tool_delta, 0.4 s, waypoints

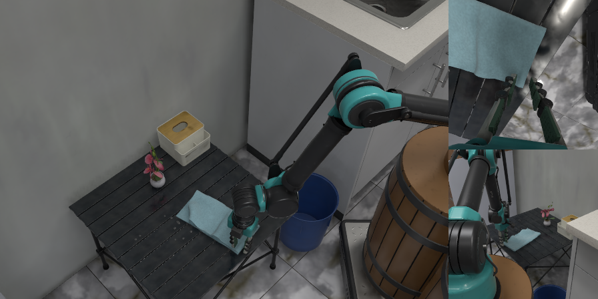R 52 1438 837, -3 100 1, 87 3 -49, 30. Camera 1897, 0 76 65, 100 0 0

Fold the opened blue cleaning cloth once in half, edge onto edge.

R510460461500500500500
